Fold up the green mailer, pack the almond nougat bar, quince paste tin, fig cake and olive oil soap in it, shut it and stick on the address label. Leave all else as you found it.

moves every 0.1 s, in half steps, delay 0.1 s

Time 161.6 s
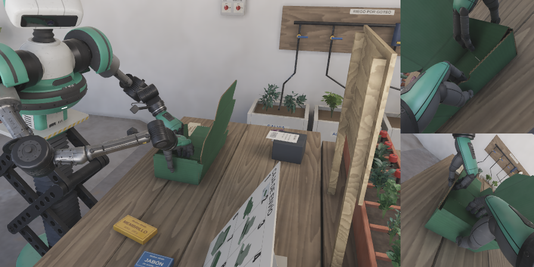C524 R481641508510597523535475590066t515510624i521591625m504592625r488588621l472589609e390609456 L474646543502600501417501556000t515460623i520447625m504450625r487452622l473450610e430616637

R501494501528502489500
R501492499527502491500l500503499
R500496497517500495500
hold
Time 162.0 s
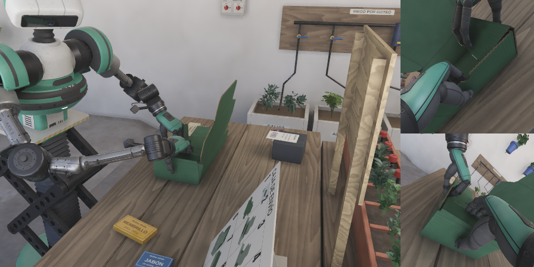C524 R481640509517589543533454583072t515503624i521589625m504590625r488590621l473588609e386614458 L474646543502600501417501555000t515460623i520447625m504450625r487452622l473450610e430616637

hold
Rt500502500
L501510501
R506502500 L504510501
R511502500t500503500 L508508500
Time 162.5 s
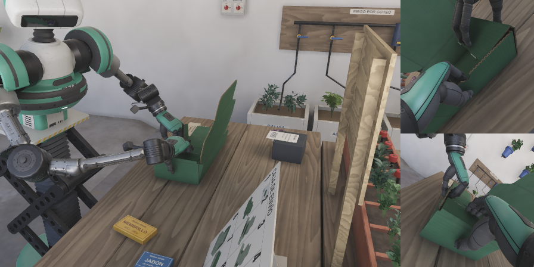C524 R481640509518587545532452581072t515503624i521589625m504590625r488590621l473591609e386614458 L474646543502600501417501555000t515460623i520447625m504450625r487452622l473450610e430616637

R516502499t500503500 L514508497
R517502497 L518508496
L514510497
L507512499
